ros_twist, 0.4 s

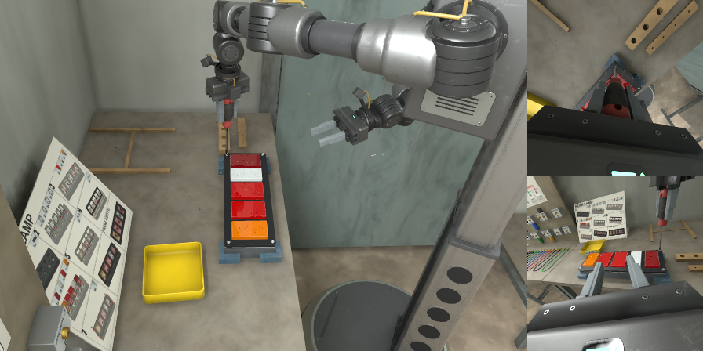R 333 -15 200, 69 69 -20, 71 -71 0, 41. L 598 9 198, 0 0 -100, -55 -83 -1, 32. Base. Camera 94 1015 967, 27 -70 -66, -91 -40 6

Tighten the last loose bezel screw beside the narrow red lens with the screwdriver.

right_twist: {linear: {x: 0.000, y: 0.000, z: 0.000}, angular: {x: 0.00, y: 0.00, z: 0.00}}
right_gripper: {position: 0.041}
left_twist: {linear: {x: 0.001, y: 0.001, z: 0.001}, angular: {x: 0.00, y: 0.01, z: -1.99}}
left_gripper: {position: 0.000}
cmd_vel: {linear: {x: 0.000, y: 0.000}, angular: {z: 0.000}}
